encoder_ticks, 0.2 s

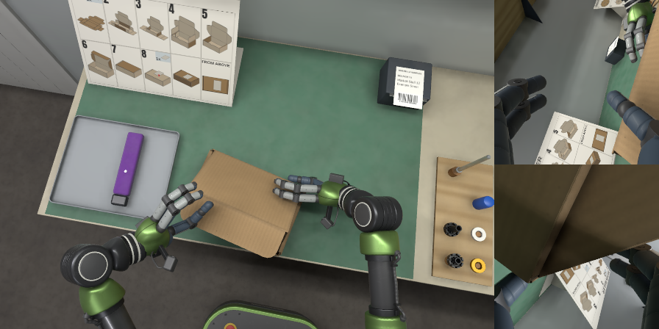R joints -13 13 83 24 -67 -92, 600 61 856, 13 92 -36, -47 38 80, 74, tips 0 -45 145, 12 46 146, -12 44 146. L joints 35 -8 121 57 -102 -51, 496 239 1009, 75 -66 6, -14 -24 -96, 67, tips 0 43 146, 12 -41 146, -12 -41 147. Torso joints 604. Base. Camera 391 128 1760, 25 4 -97, 19 -98 1
1905,2200,2998,2317,1291,996,74,0,-45,145,12,46,146,-12,44,146,2450,1952,3422,2694,893,1463,67,0,43,146,12,-41,146,-12,-41,147,604,0,0,2048

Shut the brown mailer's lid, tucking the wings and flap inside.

1903,2199,2997,2314,1294,995,71,0,-44,146,12,40,147,-12,45,146,2386,1920,3486,2653,862,1637,66,0,42,146,12,-41,146,-12,-41,147,604,0,0,2048
